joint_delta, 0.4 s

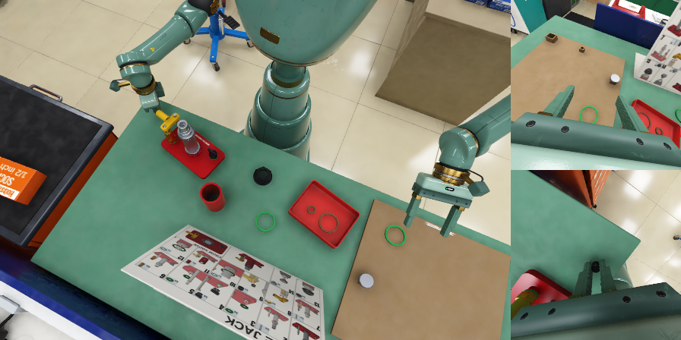R joints 12 2 1 81 145 113 -1, 405 -260 24, 0 0 -100, -60 -80 0, 14. L joints 20 95 -83 106 -30 -42 -24, 312 584 164, 74 27 -62, 35 -94 0, 76. Torso joints 548. Base. Camera 660 321 853, -30 -21 -93, -58 81 1

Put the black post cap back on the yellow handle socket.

R506532457588460641465486
